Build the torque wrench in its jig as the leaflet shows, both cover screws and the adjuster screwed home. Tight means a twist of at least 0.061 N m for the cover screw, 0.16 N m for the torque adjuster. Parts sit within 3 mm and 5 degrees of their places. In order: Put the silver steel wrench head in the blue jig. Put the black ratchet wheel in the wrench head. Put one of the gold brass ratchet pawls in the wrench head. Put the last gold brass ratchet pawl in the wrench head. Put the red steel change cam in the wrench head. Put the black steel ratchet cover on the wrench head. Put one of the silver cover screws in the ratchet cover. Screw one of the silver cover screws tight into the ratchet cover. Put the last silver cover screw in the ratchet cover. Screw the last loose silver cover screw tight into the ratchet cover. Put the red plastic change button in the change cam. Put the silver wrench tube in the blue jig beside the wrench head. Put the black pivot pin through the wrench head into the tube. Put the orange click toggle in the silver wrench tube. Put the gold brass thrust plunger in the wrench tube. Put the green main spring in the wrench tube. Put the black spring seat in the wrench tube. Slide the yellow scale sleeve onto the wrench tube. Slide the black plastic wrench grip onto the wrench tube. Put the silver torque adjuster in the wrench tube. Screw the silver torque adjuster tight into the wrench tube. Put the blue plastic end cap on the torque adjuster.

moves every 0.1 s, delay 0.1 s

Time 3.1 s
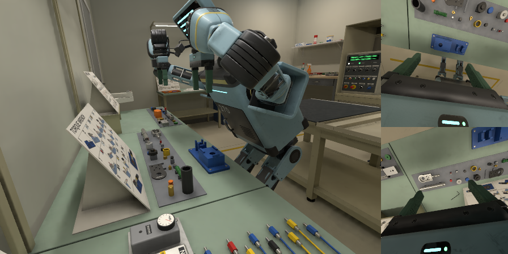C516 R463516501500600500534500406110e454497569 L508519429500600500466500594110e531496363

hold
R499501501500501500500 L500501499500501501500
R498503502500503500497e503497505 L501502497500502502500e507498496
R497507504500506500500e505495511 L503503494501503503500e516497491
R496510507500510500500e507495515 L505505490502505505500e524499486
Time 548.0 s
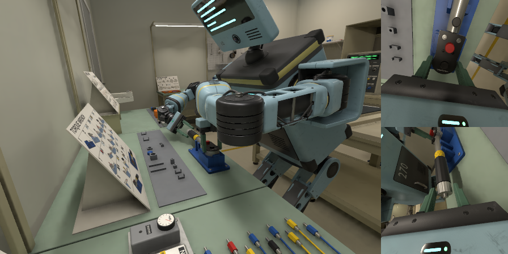C516 R494578490570536438440577478042e505533578 L516576427500600499594501534056e524525351

R500500500498500508504
R500500500496500513500
R500501500495500516500
R500501500495500517497
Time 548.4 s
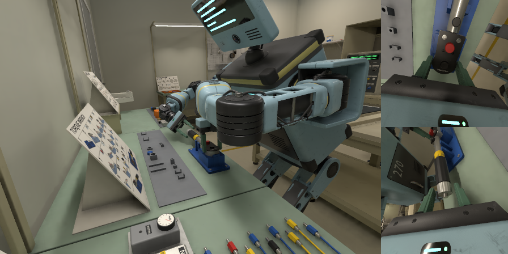C516 R494578490565542436431568475046e507531580 L516576427500600499594501534056e524525351

R500500500494500517500
R499500500494500517500
R499500500495500517500
R500500500495500517500
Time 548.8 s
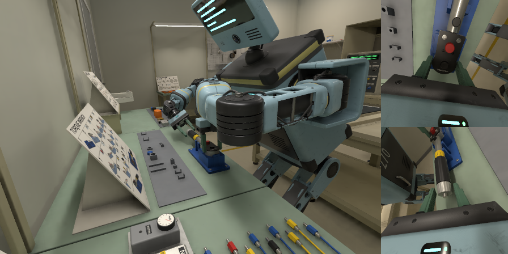C516 R494578490553551432416545469043e513527584 L516576427500600499594500534056e524525351

R500500500494500518500
R500500500494500518500
R500500500495500517500
R500500500495500517500e517494506 Le500500499
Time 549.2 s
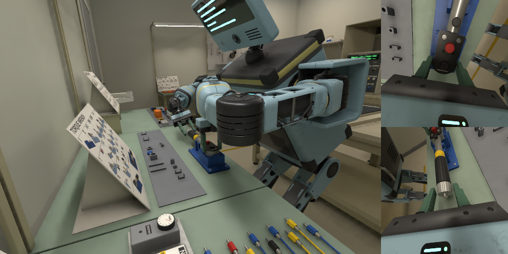C516 R494578490538556427408518466043e519522587 L516576427500600499594501534056e524525351

R499500500494500517500
R499499500494500517500
R500500500495501517500
R500500500494501517500
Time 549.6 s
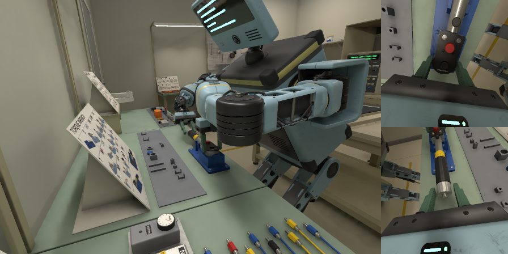C516 R493578490523557421407491466043e526520590 L516576427500600499594500534056e523525351

R499500500494500517500
R499500500495500517500
R499500500495500517500
R500500500494500517500
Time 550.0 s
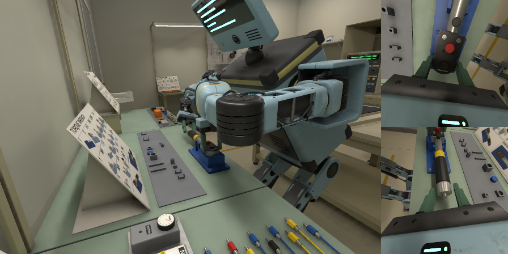C516 R493578490508554416412463468043e532517592 L516576427500600499594501534056e523525351

R500499500494500518500
R500499500495500518500
R500499500495500517500
R500500500496500514500
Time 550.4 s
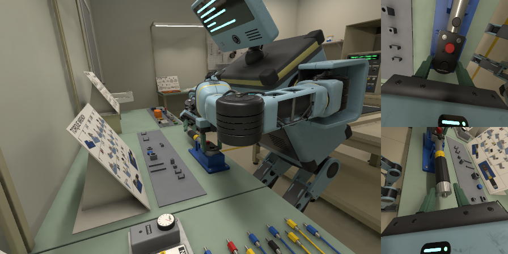C516 R493578490495546411426439473043e538517593 L516576427500600499594501534056e523525351

R500500500497500510500
hold
hold
hold
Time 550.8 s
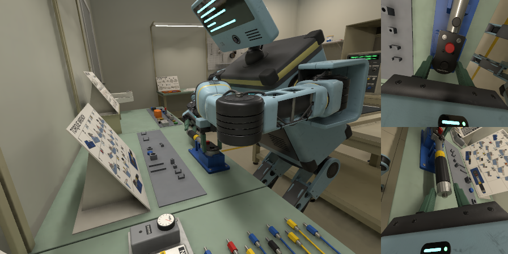C516 R493578490488539409436427477043e542519593 L516576427500600499594501534056e523525351

R500500500500500500495
hold
hold
hold
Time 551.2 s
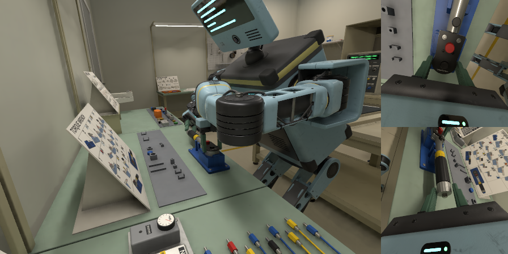C516 R493578490488539409436427477038e542519593 L516576427500600499594501534056e523525351

R500500500500499500462
hold
R501500500500500500500
hold
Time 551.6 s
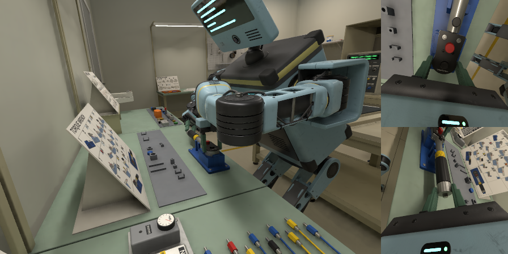C516 R493578490489539409436427476033e541519593 L516576427500600499594500534056e523525351

hold
R500500500
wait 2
R500500500501500497500
R500500500502500492500
R500500500504500487500
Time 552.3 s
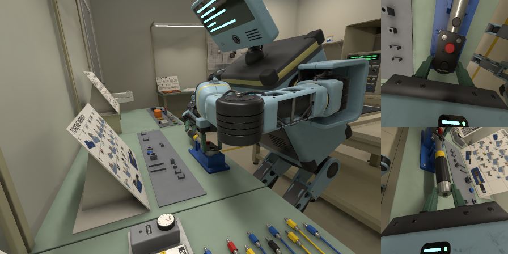C516 R493578490489540409434428476032e541519593 L516576427500600499594500534056e523525351

R500500500505500484500
R500500500505500483500
R500500499506500483500
R500500499506500483500
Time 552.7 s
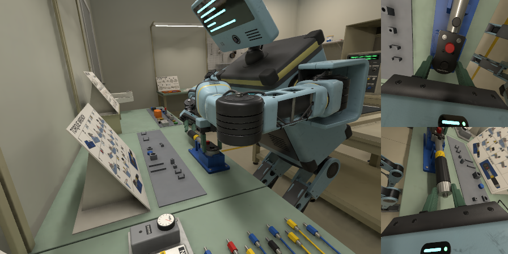C516 R493578490499549413420447471032e536516592 L516576427500600499594500534056e523525351

R501500500505500482500
R501500500505500482500
R500500500505500483500
R500500500505500483500
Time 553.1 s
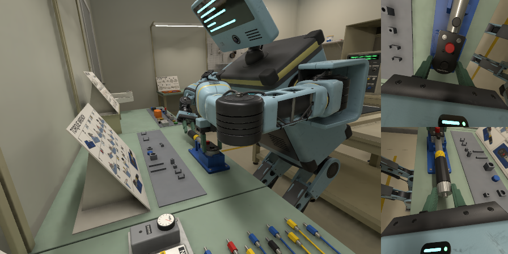C516 R493578490513555418410473467032e530516591 L516576427500600499594500534056e523525351

R500500500506500483500
R500501500506500483500
R501501500506500482500
R501500500506501483500
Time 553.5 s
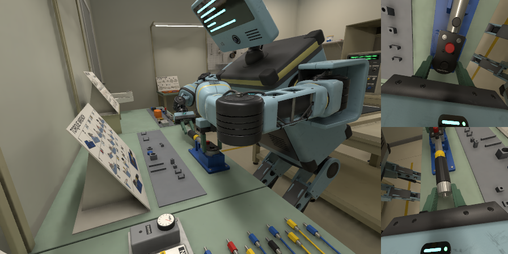C516 R493578490528557423406500465032e523520589 L516576427500600499594501534056e523525351

R501500500506500483500
R500500500505500483500
R501500500505500483500
R501500500506500483500
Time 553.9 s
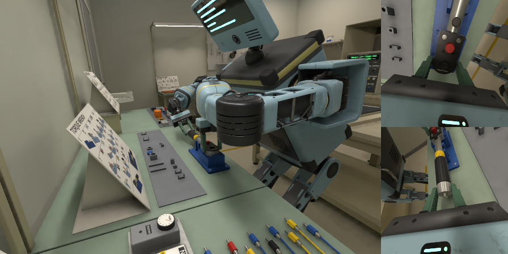C516 R494578490543555429410528467032e517524586 L516576427500600499594500534056e523525351

R501500500506500483500
R501500500506500483500
R500500500506501483500
R500500500506501483500e487506492
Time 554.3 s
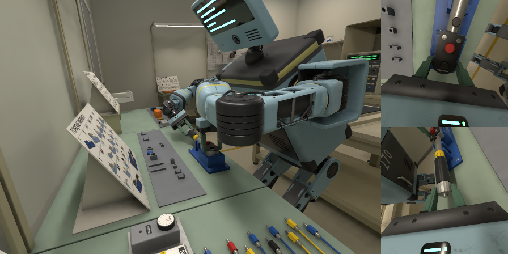C516 R494578490557548434421554471032e511529583 L516576427500600499594500534056e523525351

R501500500506500483500
R500500500505500486500
R501500500504501490500
R501501500502501495500
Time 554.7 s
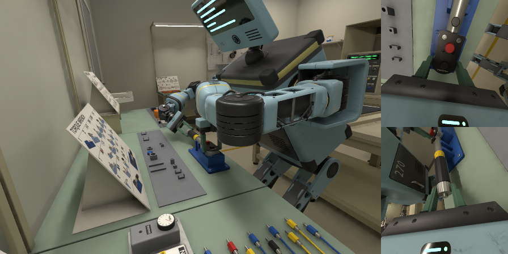C516 R494578490568539438436573476032e506532579 L516576427500600499594500534056e523525351

hold
hold
R500501500501500499514
R500501500501500499510
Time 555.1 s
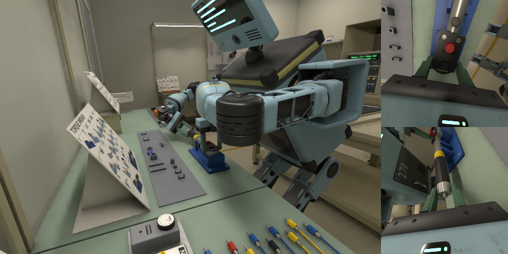C516 R494578490569537438439576477032e505533578 L516576427500600499594500534056e523525351

hold
hold
R500499500499500502500
R500499500498500506500
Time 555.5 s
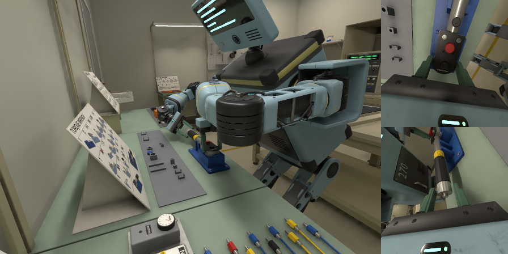C516 R494578490569537438440577478042e505533578 L516576427500600499594501534056e523525351

R501500500497500511500
R501500500495500515500
R500500500494500517500
R499500500494500518500
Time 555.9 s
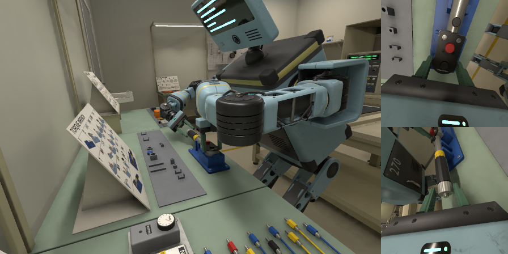C516 R494578490562545435427563473042e508531581 L516576427500600499594500534056e523525351

R499500499495500518500
R500500499495501517500
R500500500494500518500
R499500501494500518500
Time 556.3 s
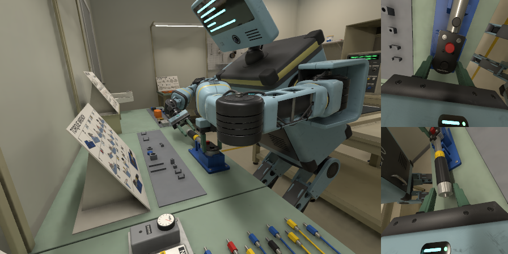C516 R494578490548553430413538469042e514527584 L516576427500600499594500534056e523525351

R499501500494500518500
R499501500494500517500
R500500500495500517500
R500499500495500518500
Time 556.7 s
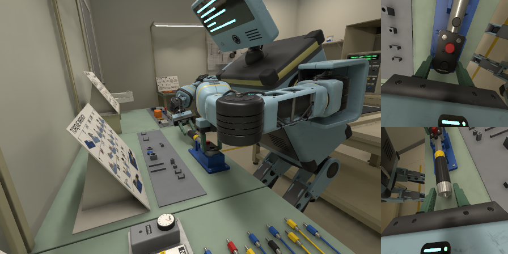C516 R493578490534557425407510466042e520522588 L516576427500600499594500534056e523525351

R500499500495500516500
R500500500496500512500
R500500500497501507500
hold
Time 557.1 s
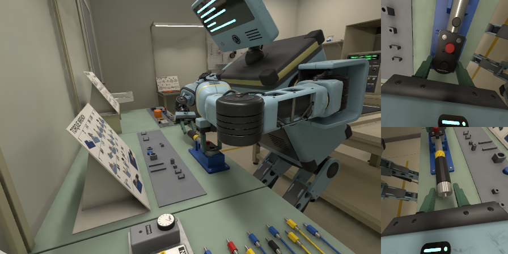C516 R493578490521557421407487466042e526518590 L516576427500600499594500534056e523525351

hold
hold
R500500501500500500496
hold
R500500500
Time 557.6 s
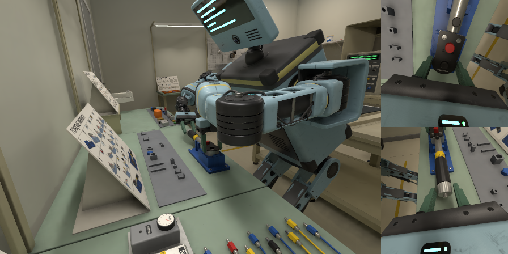C516 R493578490520557420407486467039e527517590 L516576427500600499594500534056e523525351

hold
R500500500500500500462
hold
hold
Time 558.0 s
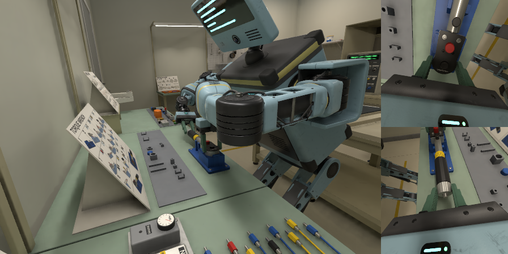C516 R493578490520557420407486467033e527517590 L516576427500600499594500534056e523525351

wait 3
R500500500501499497500
R500500500502499494500
R501501500503500492500
R501501500503500490500
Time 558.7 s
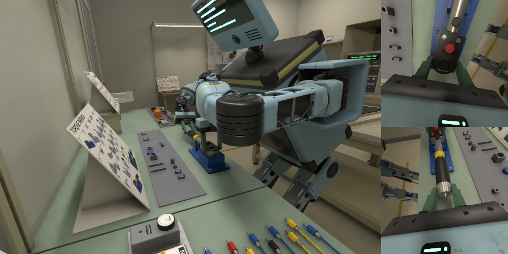C516 R493578490523557421406490466033e526518590 L516576427500600499594500534056e523525351

R501501500503500489500
R501501500504500490500
R501501500503500492500
R501501500502500493500
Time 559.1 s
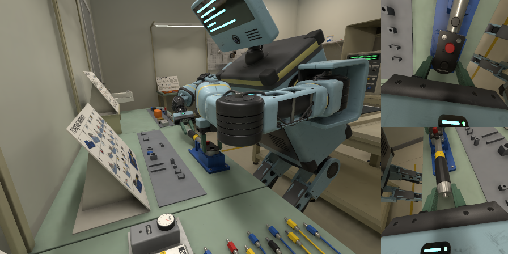C516 R493578490531557424406505466033e522520589 L516576427500600499594500534056e523526351

R501501500502500495500
hold
hold
R501501500499500505514
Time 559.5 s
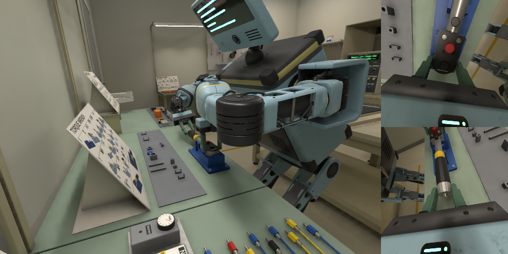C516 R493578490534557425407511466033e521521588 L516576427500600499594500534056e523526351

R501501500497500511511
R501501500497500508500
R500500500
hold
